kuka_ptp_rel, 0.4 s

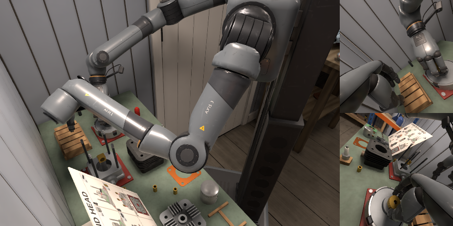R joints 70 11 -77 57 107 -55 -64, 541 140 79, 0 0 -100, -32 95 0, 34, tips 17 21 124, 26 71 125, 6 72 125, -13 41 67. L joints 13 36 -4 101 60 -67 -28, 600 280 159, 13 -11 -99, -75 65 -17, 30, tips 17 -24 123, 26 -70 125, 6 -70 124, -13 -40 67. Torso joints 746. Base. Camera 103 783 743, 20 -72 -66, -97 -25 -2

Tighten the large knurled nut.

R: GRIP(15.4)
R: SET_thumb({thumb_x 0.4, thumb_y 5.4, thumb_z -1.1})
R: SET_index({index_x 0.5, index_y -3.6, index_z -0.5})
R: SET_middle({middle_x 0.0, middle_y -3.0, middle_z 0.0})
R: SET_ring({ring_x 0.0, ring_y 0.0, ring_z -1.0})
L: GRIP(29.9)
